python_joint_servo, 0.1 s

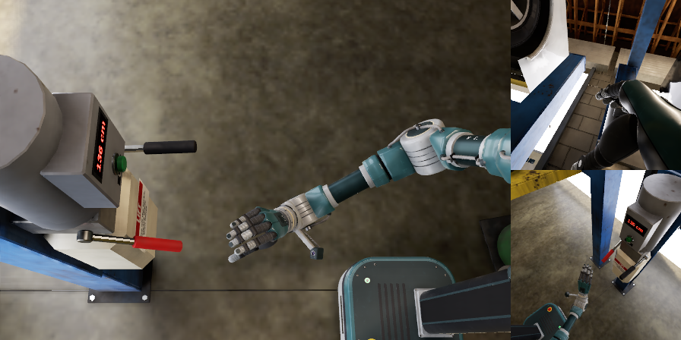R joints 15 27 -39 71 -156 -64 -173, 570 -80 1054, 84 53 11, -12 -2 99, 96, tips 15 -12 123, 21 105 124, 3 106 126, -12 105 122, -28 100 105. Torso joints 853. Camera 535 81 2050, 0 -32 -95, -100 0 0
arm.servo_j([0.256, 0.463, -0.681, 1.247, -2.726, -1.122, -3.024])
arm.gripper.move(0.096)
arm.move_thumb(0.015, -0.012, 0.123)
arm.move_index(0.021, 0.105, 0.124)
arm.move_middle(0.003, 0.106, 0.126)
arm.move_ring(-0.012, 0.105, 0.122)
arm.move_little(-0.028, 0.100, 0.105)
torso.move(0.853)

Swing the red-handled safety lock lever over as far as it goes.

arm.servo_j([0.235, 0.479, -0.683, 1.285, -2.724, -1.126, -3.022])
arm.move_index(0.021, 0.106, 0.124)
arm.move_middle(0.004, 0.106, 0.126)
arm.move_ring(-0.012, 0.107, 0.122)
arm.move_little(-0.028, 0.105, 0.102)
